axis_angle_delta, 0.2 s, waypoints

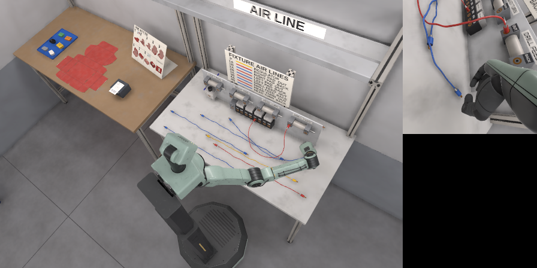R 777 -243 58, 39 -18 -90, 44 90 2, 11, tips 22 35 129, 23 78 130, 8 52 90, -13 49 80. Base. Camera -129 -599 1925, 24 46 -86, 73 -67 -15

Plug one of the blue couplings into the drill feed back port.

position: 0.6 0.1 -1.2; rotation: -0.03 0.24 -0.97 1.5; thumb: 0.0 0.0 0.0; index: 0.0 -0.1 0.0; middle: 0.0 0.0 0.0; ring: 0.0 0.0 0.0
base: 0.0 0.0 0.0
